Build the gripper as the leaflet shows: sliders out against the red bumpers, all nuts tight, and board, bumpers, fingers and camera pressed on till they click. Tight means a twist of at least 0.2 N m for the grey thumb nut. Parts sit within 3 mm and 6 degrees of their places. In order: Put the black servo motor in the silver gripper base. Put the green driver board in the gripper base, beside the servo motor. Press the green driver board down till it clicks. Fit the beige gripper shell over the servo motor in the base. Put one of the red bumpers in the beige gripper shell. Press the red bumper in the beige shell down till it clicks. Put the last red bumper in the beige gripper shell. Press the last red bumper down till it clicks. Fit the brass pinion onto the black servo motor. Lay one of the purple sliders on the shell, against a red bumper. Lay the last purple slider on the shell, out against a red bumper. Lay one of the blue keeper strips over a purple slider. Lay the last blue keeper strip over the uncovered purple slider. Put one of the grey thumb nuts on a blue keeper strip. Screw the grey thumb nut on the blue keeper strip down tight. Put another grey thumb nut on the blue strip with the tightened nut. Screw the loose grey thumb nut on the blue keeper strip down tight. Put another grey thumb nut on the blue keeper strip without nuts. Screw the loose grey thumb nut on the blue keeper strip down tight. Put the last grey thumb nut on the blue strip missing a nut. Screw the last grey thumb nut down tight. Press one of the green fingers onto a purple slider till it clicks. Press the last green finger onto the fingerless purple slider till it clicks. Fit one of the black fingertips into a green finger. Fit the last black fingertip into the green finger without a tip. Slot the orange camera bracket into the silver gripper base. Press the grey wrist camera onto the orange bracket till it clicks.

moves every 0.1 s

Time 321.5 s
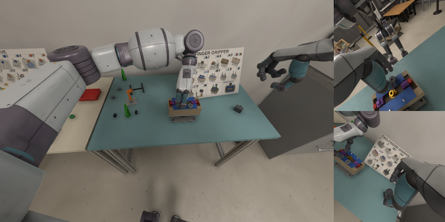C551 R595565338500600500473500596014t524534633i526582635m509554593e669531221 L515601351500600497505503600034t522469653i533415655m509415654e421551342 E511551

L458497517500485500500m500496500e455497489
L452497518500483500500e451496486
L449497520500481500500e449496483
L450498520500481500500e450499480
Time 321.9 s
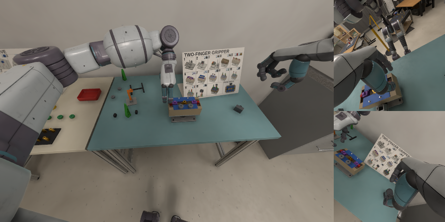C551 R595565337500600501473500596014t524534633i526582635m509554593e670531221 L497599358501600497481503598038t521471653i533413655m509413654e403549336 E511551

L450499520500482500500e453498479
L450499520500482500500e456499478
L450499520500482500500e458498477
L450500520500481500500e460497476
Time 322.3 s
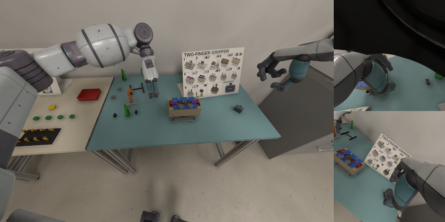C551 R595565337500600500473500596014t524534633i526582635m509554593e670531221 L476599366502600498457503590038t521471653i533413655m509413654e384549327 E511551

L450501520500481500500e463497476
L450502520500482500500e466498476
L450503519500482500500e469497477
L450504520500482500500
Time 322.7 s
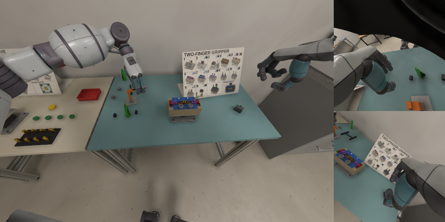C551 R595565337500600500473500596014t524534633i526582635m509554593e669531221 L456600374502600498435503576038t521471653i533413655m509413654e370547317 E511551

L450504520501481500500
L450505520501481500500
L451506520501482500500e479498480
L451508520500482501500e481497480
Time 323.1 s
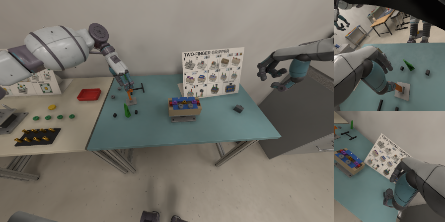C551 R595565337500600501473500596014t524534633i526582635m509554593e670531221 L436602382503600498417503556038t521471653i533413655m509413654e360548308 E511551

L452510519500482501500e482498480
L452513519500481500500e484500482
L453516519501481500500
L454519519501482500500
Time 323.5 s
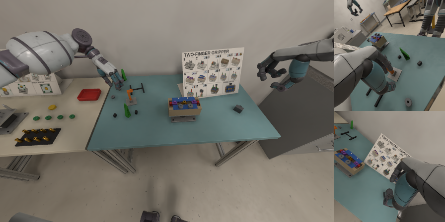C551 R595565338500600501473500596014t524534633i526582635m509554593e670531221 L416608389503600499405503532038t521471653i533413655m509413654e354548301 E511551

L459525517501483501500
L466530514501483501500
L477532510501485501500
L487530505501488500500e494504492
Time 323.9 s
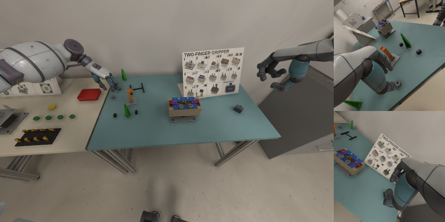C551 R595565338500600500473500596014t524534633i526582635m509554593e670531221 L403619394502600499401503511038t521471653i533413655m509413654e351551296 E511551

L495519502
L499507500501498500500
hold
hold
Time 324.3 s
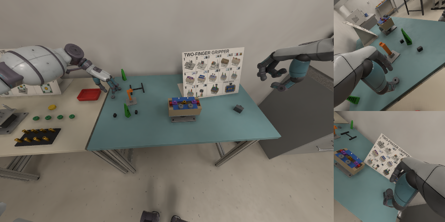C551 R595565337500600500473500596014t524534633i526582635m509554593e669531221 L402623395503600500400503507038t521471653i533413655m509413654e350551295 E511551

hold
hold
L501511500
L502521500
L502526500
